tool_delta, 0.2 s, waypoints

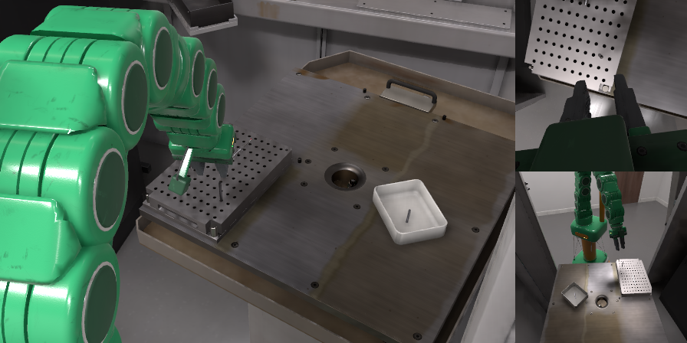R -91 712 793, 6 90 42, 99 0 -15, 30. Camera 882, -1 67 74, 100 2 0

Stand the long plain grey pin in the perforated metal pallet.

R499501497500496500500
